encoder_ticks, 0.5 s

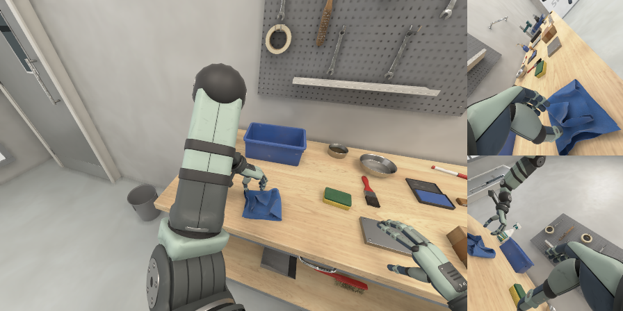R joints 99 28 61 97 -23 -11 -86, 503 109 164, 14 75 -64, 11 63 76, 81, tips 13 -10 103, 18 89 104, 3 90 105, -11 90 102. L joints 152 26 -66 119 -59 -11 -65, 357 455 90, 8 -1 -100, -95 31 -7, 40, tips 12 -13 105, 18 -65 106, 3 -66 105, -11 -66 103. Torso joints 736. Camera 92 80 584, 35 72 -60, 90 -43 0
3178,2364,2743,3154,1783,1918,1072,81,13,-10,103,18,89,104,3,90,105,-11,90,102,3776,2344,1294,3401,1379,1925,1310,40,12,-13,105,18,-65,106,3,-66,105,-11,-66,103,736

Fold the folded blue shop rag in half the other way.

3178,2364,2743,3153,1783,1918,1072,81,13,-10,103,18,89,104,3,90,105,-11,90,102,3772,2328,1302,3395,1388,1918,1332,41,13,-13,105,18,-66,106,3,-66,105,-11,-66,103,736
